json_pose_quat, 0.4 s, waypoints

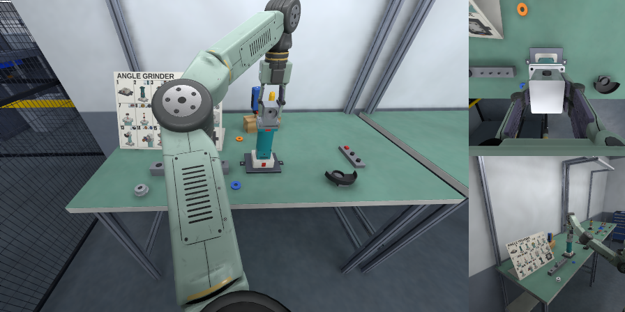R 795 -23 240, -1 0 -100, 18 -98 0, 46. Base. Head 9 39. Camera 240 13 482, 77 12 -63, 15 -99 0
{"arm": {"position": [0.795, -0.023, 0.240], "rotation": [0.002, 0.996, 0.089, -0.003], "gripper": 0.046}, "base": [0.000, 0.000, 0.000], "head": [0.149, 0.679]}

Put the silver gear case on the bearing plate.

{"arm": {"position": [0.796, -0.021, 0.242], "rotation": [0.001, 0.996, 0.089, 0.002], "gripper": 0.036}}
